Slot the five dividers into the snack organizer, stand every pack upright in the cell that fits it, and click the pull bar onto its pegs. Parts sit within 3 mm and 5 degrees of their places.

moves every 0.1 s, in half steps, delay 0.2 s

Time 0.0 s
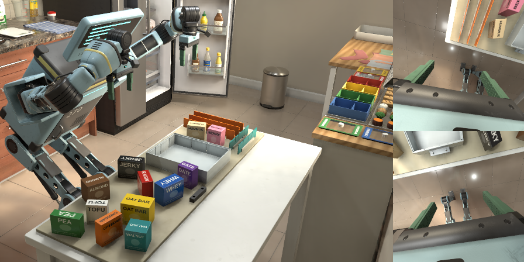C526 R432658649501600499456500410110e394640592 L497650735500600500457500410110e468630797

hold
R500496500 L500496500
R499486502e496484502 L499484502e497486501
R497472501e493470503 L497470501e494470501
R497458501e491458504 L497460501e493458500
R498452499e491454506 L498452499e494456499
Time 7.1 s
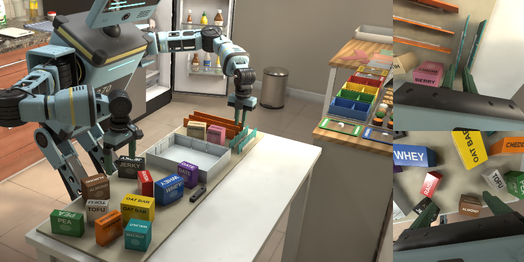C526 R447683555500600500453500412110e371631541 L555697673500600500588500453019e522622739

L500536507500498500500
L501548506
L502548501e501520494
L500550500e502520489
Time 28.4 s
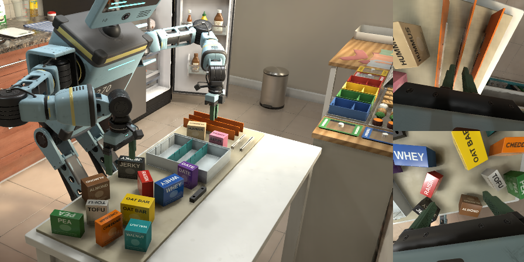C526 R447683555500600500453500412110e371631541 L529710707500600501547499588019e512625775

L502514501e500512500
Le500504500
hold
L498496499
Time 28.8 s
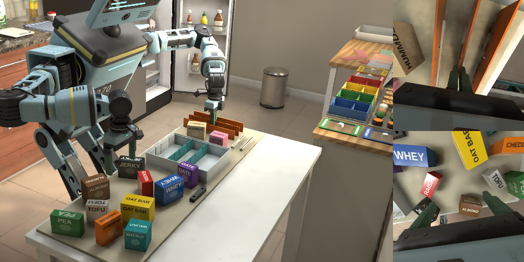C526 R447683555500600500453500412110e371631541 L529715707501600500547500588003e512628776

L500472500
L500448500
L499426497500502500500
L497412493502506501500
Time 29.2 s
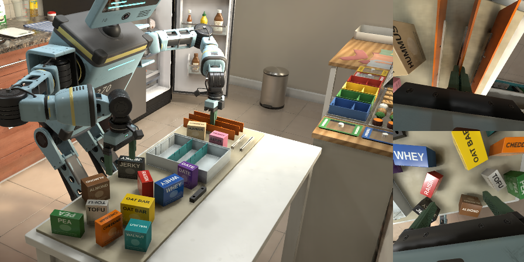C526 R447683555500600500453500412110e371631541 L529712707501600500547500588003e512628776

L492414476502524501500
L484428457500544500500e511466471
L476456436500564500500e522466450
L472482424500576500500
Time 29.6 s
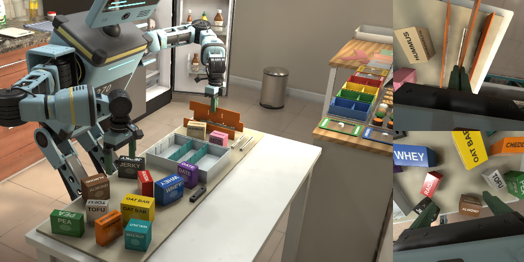C526 R447683555500600500453500412110e371631541 L528693704501600500558500582003e511620776

L471498418500580500500
L470500420500580500500
L472500421500582500500e522492419
L472500421499584502500e518492419
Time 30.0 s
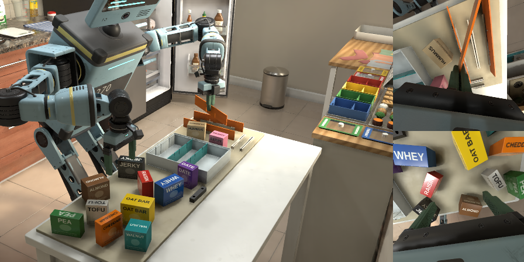C526 R447683555500600500453500412110e371630541 L522689687501600500592499538003e517617760

L469500417499584502500e515498420
L469500417499582502500e511502415
L471500418500582500500e506504414
L472500421498582499500e501504418
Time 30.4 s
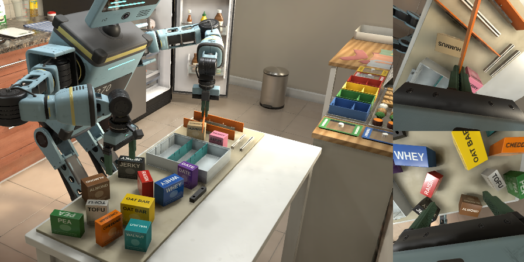C526 R447683555500600500453500412110e371630541 L515689669500600500597500477003e521616742

L471500418498582499500e498508416
L471500418498582499500e494506419
L469508417500584500500
L471512418500584500500
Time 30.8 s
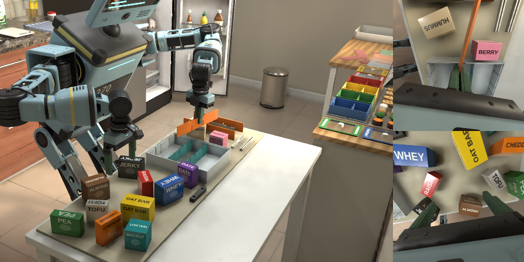C526 R447683555500600500453500412110e371630541 L510689654500600500572500430003e521617728

L472518421499582502500
L472524421497582501500
L470530420498580499500
L471532423501578498500
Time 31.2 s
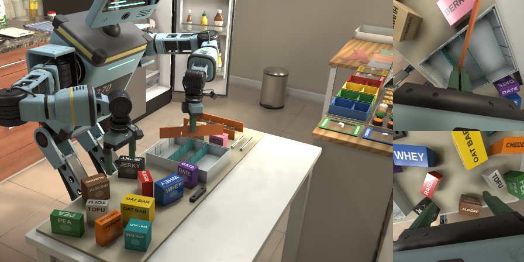C526 R447683555500600500453500412110e371631541 L503692634499600501509501400003e516623706

L477528439501564498500
L486520458498544499500e478508460
L494510480498522499500e488502481
L497502493
